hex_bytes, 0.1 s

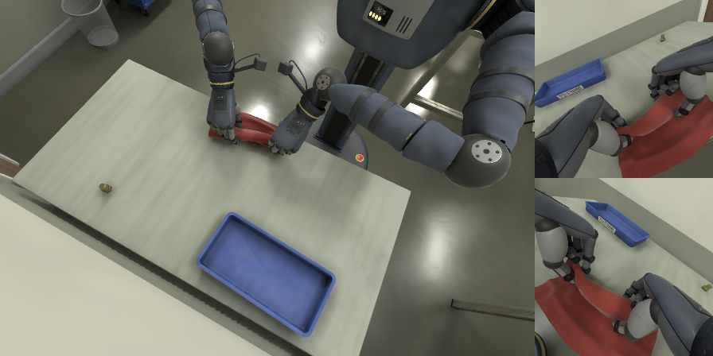R -56 640 383, 22 97 -4, -18 0 -98, 21, tips 15 22 124, 15 72 125, 6 44 74, -10 40 66, -21 39 60. L 43 630 348, -27 95 16, 50 0 86, 0, tips 16 -34 124, 17 -51 125, 6 -43 69, -10 -41 62, -21 -39 56. Camera 1536, 4 93 36, 100 -5 0

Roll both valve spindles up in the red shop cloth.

800800800800800800F008018397F38047B87F48008007F48007F37F38008008007FD80080D800800800DC88018658007F37657F580080081080080E80F80080080D
